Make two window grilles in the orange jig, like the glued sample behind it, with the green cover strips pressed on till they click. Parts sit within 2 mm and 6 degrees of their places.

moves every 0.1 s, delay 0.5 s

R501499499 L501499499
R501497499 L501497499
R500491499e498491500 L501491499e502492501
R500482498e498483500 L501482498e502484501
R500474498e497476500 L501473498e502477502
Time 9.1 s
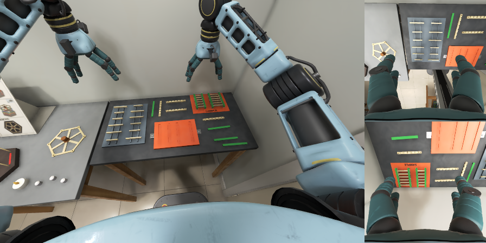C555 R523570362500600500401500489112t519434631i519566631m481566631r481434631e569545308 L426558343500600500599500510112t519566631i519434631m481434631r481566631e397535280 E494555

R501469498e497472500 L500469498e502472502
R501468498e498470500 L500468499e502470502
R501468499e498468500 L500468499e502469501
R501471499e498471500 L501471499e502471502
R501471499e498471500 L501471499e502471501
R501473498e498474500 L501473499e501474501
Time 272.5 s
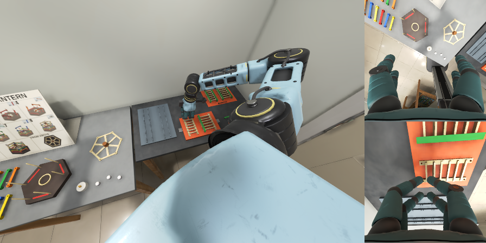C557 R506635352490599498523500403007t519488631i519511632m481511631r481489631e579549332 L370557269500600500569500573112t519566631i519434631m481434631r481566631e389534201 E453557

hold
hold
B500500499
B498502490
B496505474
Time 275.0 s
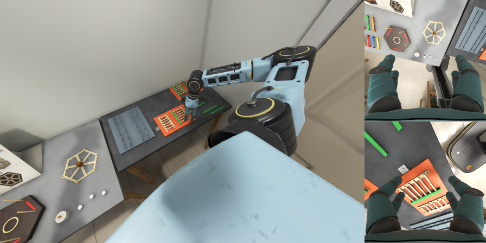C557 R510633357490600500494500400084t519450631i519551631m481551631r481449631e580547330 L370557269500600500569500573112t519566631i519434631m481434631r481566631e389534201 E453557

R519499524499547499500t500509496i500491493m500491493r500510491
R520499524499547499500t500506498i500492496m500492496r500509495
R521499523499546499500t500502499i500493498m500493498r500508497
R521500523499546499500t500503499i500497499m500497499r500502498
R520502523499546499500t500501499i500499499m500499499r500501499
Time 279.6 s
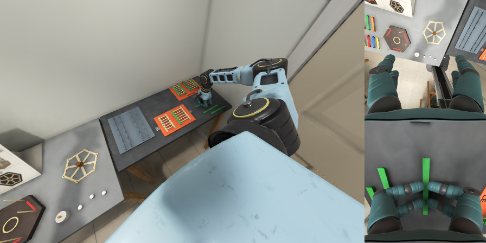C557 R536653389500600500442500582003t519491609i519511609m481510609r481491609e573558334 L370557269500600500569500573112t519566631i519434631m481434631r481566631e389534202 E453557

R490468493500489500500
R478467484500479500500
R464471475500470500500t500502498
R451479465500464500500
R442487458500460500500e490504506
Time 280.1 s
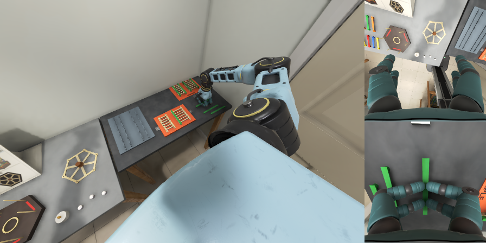C557 R536650388500600500442500582000t519492608i519509608m481508608r481492608e573556334 L370557269500600500569500573112t519566631i519434631m481434631r481566631e389534201 E453557

R437494454500458500500e483509509
R435498454500457500500
R434500454499456500500
R434500454499456500500
R435499454499457500500
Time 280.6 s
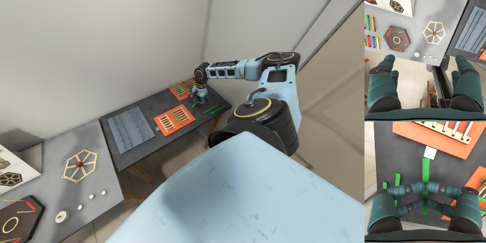C557 R524640381500600501419499559000t519493608i519509608m481508608r481492608e576552333 L370557269500600500569500573112t519566631i519434631m481434631r481566631e389534201 E453557

R436499455500457501500
R440500457500459501500
R444502460500461501500e455517508
R453507466500468501500
R464512474500477501500
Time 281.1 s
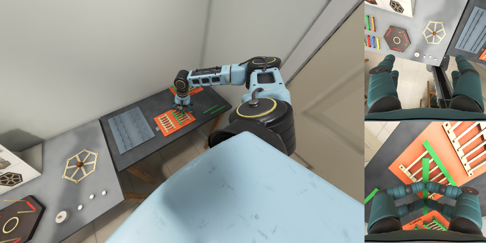C557 R499640364500600500400500504000t519492608i519509608m481508608r481492608e568558337 L370558269500600500569500573112t519566631i519434631m481434631r481566631e389534201 E453557

R476515482500486500500
R488513490
R495509495
R499506498
hold
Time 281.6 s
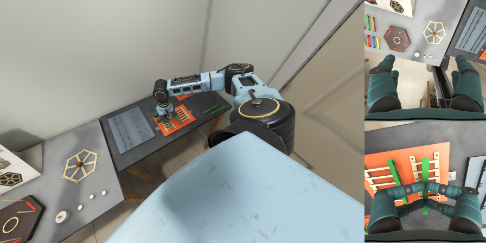C557 R476640349500600500411499454000t519492608i519509608m481508608r481492608e552565341 L370557269500600500569500573112t519566631i519434631m481434631r481566631e389534201 E453557

hold
R500500499
hold
hold
R501500499
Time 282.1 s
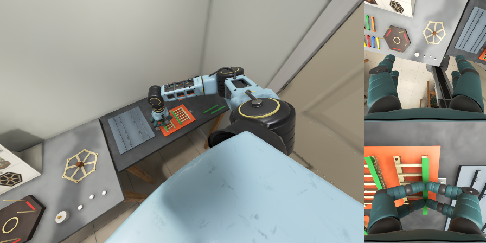C557 R471645345500600500416500446000t519492608i519509608m481508608r481492608e545568340 L370557269500600500569500573112t519566631i519434631m481434631r481566631e389534201 E453557

R502502498500499500500
R502503498
R502504498
R501504499
R501504499
R500504499
R501504499i500496496r500502499
R501504499
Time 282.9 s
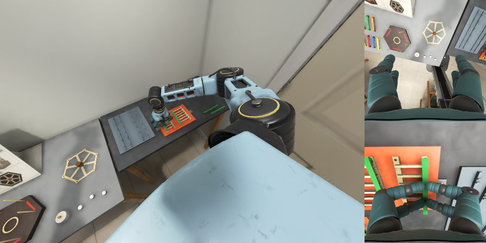C557 R472646345500600500416500446000t519492608i519509608m481508608r481492608e545569340 L370557269500600500569500573112t519566631i519434631m481434631r481566631e389534201 E453557

R501504499
R501504499
R501504499
R500505499
R500500499
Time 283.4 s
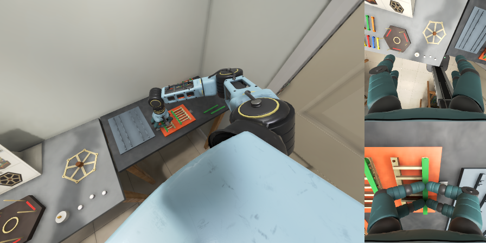C557 R472648345500600500416500445000t519492608i519509608m481508608r481492608e545570340 L370557269500600500569500573112t519566631i519434631m481434631r481566631e389534201 E453557

hold
hold
hold
hold
hold
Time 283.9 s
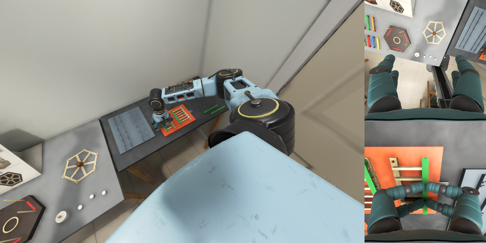C557 R472648345500600500416500445001t519492608i519509607m481508608r481491608e545570340 L370557269500600500569500573112t519566631i519434631m481434631r481566631e389534202 E453557

R500499499i500497498
R500499498t500501500i500499500m500499500r500501500
Rt500499500i500501500m500501500r500499500
R501497498t500497500i500503500m500503500r500497500
R503489499t500494500i500505500m500505500r500494500
R508480501501502500500t500491501i500509501m500509501r500491501
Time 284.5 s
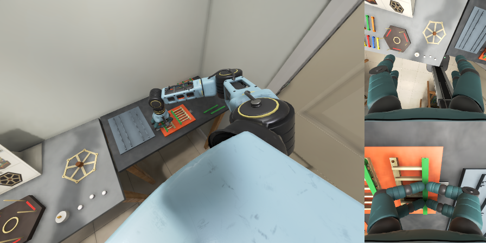C557 R472648345500600500416500445001t519492608i519509608m481508608r481491608e545570340 L370557269500600500569500573112t519566631i519434631m481434631r481566631e389534201 E453557

R525476507500511500500t500492501m500508501
R544476514500522500500r500495501
R563483521500533500500
R575490525500539500500
R582495528500542500500i500501500m500501500r500499500
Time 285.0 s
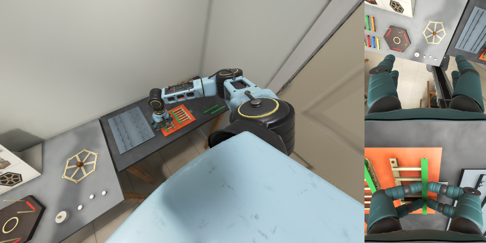C557 R472648344500600500416500445006t519489608i519511608m481511608r481489608e545570340 L370557269500600500569500573112t519566631i519434631m481434631r481566631e389534201 E453557

R584497528500543500500
R585498529500544500500
R586499529500544499500
R588500529499544499500
R589500529500544499500
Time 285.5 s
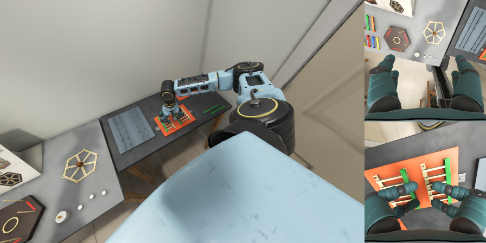C557 R488640350499600500404499471021t519481609i519518609m481518609r481482609e561562339 L370557269500600500569500573112t519566631i519434631m481434631r481566631e389534201 E453557

R588500529500544500500
R586502529500544500500
R577508527500541500500
R566517523500537499500
R545523516501527499500
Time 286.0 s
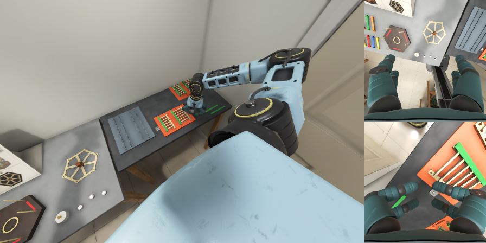C557 R521640362499600500404499530022t519481609i519519609m481519609r481481609e581547330 L370557269500600500569500573112t519566631i519434631m481434631r481566631e389534201 E453557

R526526509501517499500
R511520502
hold
hold
hold
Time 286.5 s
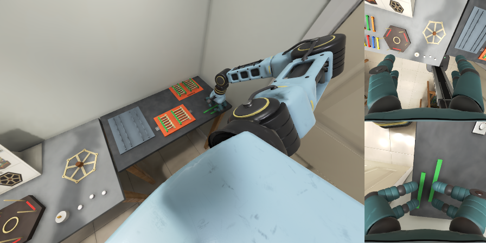C557 R553642373499600500436500577022t519481609i519519609m481519609r481481609e587538324 L370557269500600500569500573112t519566631i519434631m481434631r481566631e389534202 E453557

hold
hold
R500504499t500502500i500499500m500499500r500501500
R499509498500499500500t500503498i500496498m500495498r500505498
R499511498t500503500i500497500m500497500r500503500
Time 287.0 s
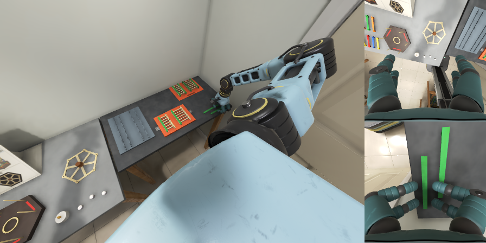C557 R560649375500600500448500586022t519481609i519519609m481519609r481481609e586541325 L370557269500600500569500573112t519566631i519434631m481434631r481566631e389534201 E453557

R499510498t500504498i500494497m500494497r500506497
Rt500499501i500501501m500500501r500500501
Rt500502499i500496498m500495498r500505498
Rt500499501i500501501m500501501r500499501
Rt500500501i500501501m500501501
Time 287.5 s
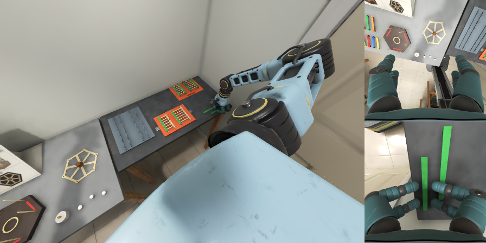C557 R560651375500600500448500585018t519483608i519517608m481517608r481483608e585542326 L370557269500600500569500573112t519566631i519434631m481434631r481566631e389534201 E453557

hold
Ri500501501r500498501
Rt500505500i500496501m500496501r500504501
hold
Rt500505500i500495500m500495500r500505500
Rt500505500i500495500m500495500r500505500
Rt500505500i500495500m500497500r500503500
Rt500500499i500499499m500499499r500501499
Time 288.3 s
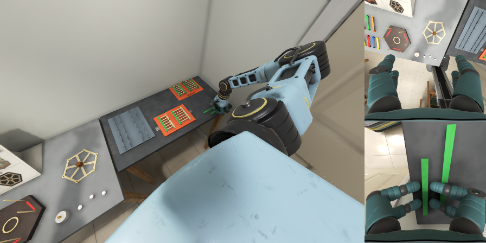C557 R560653375500600500447500585015t519484609i519516608m481515609r481485608e585543327 L370557269500600500569500573112t519566631i519434631m481434631r481566631e389534201 E453557

Rt500501498i500497497m500496497r500503497
Rr500503497
Rt500502499i500497498m500496498r500504498
Ri500497499
R500498498t500502499m500496498r500504498
